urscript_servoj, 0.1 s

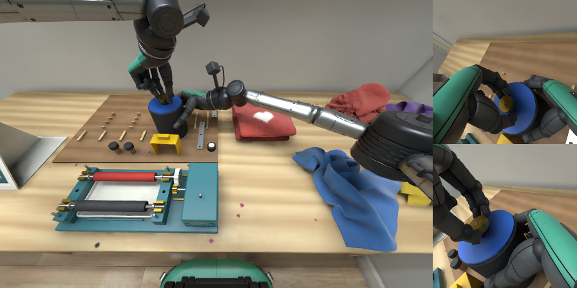R joints 92 23 -87 77 133 -30 12, 575 147 76, -45 77 -45, 87 50 0, 95, tips 15 -10 123, 21 100 126, 4 99 126, -12 97 122, -28 94 107. L joints 131 34 -105 101 77 -101 111, 571 148 149, 0 -1 -100, -64 -76 1, 31, tips 15 -24 124, 24 -70 125, 6 -70 125, -10 -40 66, -21 -39 59. Torso joints 141. Base. Head 0 34. Camera 202 0 372, 65 0 -76, 0 -100 0
servoj([1.6120, 0.3989, -1.5188, 1.3370, 2.3299, -0.5242, 0.2163]) # right
rq_move(3) # right
set_thumb([0.015, -0.010, 0.123]) # right
set_index([0.021, 0.100, 0.126]) # right
set_middle([0.004, 0.099, 0.126]) # right
set_ring([-0.012, 0.097, 0.122]) # right
set_little([-0.028, 0.094, 0.107]) # right
servoj([2.2947, 0.5996, -1.8243, 1.7667, 1.3445, -1.7559, 1.9420]) # left
rq_move(173) # left
set_thumb([0.015, -0.024, 0.124]) # left
set_index([0.024, -0.070, 0.125]) # left
set_middle([0.006, -0.070, 0.125]) # left
set_ring([-0.010, -0.040, 0.066]) # left
set_little([-0.021, -0.039, 0.059]) # left
set_torso([0.141])
set_base([0.000, 0.000, 0.0000])
set_head([0.0014, 0.5997])

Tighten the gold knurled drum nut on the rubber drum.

servoj([1.6065, 0.3967, -1.5202, 1.3350, 2.3288, -0.5211, 0.2131]) # right
rq_move(42) # right
set_thumb([0.014, 0.029, 0.123]) # right
set_index([0.021, 0.071, 0.129]) # right
set_middle([0.005, 0.077, 0.125]) # right
set_ring([-0.012, 0.090, 0.123]) # right
servoj([2.3335, 0.5574, -1.8848, 1.7317, 1.4021, -1.7588, 1.9992]) # left
rq_move(195) # left
set_thumb([0.015, -0.029, 0.124]) # left
set_index([0.024, -0.066, 0.125]) # left
set_middle([0.006, -0.065, 0.125]) # left
set_little([-0.021, -0.040, 0.060]) # left
set_torso([0.143])
set_base([0.000, 0.000, 0.0002])
